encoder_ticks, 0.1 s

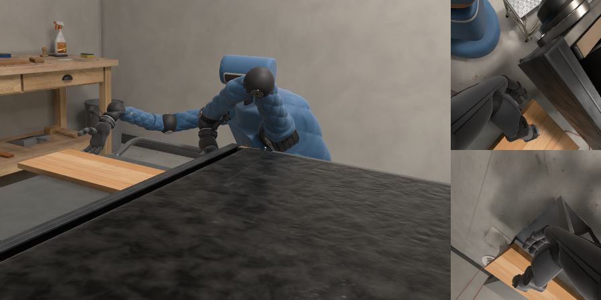R joints 98 20 -51 68 -109 59 -14, 877 -61 760, 66 75 0, 0 0 -100, 57, tips 17 10 124, 27 83 125, 6 84 125, -16 84 121. L joints -6 144 43 140 -79 89 119, 494 335 763, 57 74 -36, 51 2 86, 57, tips 17 -10 124, 27 -83 125, 6 -84 125, -16 -84 121. Torso joints 21. Camera 896 1791 1249, -30 -92 -26, -95 29 6
3163,2279,1470,2827,809,2719,1892,57,17,10,124,27,83,125,6,84,125,-16,84,121,1977,3684,2538,3638,1152,3064,3405,57,17,-10,124,27,-83,125,6,-84,125,-16,-84,121,21

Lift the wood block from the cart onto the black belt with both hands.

3089,2295,1492,2868,801,2614,1865,57,17,10,124,27,83,125,6,84,125,-16,84,121,1907,3685,2551,3651,1080,3095,3471,57,17,-10,124,27,-83,125,6,-84,125,-16,-84,121,21
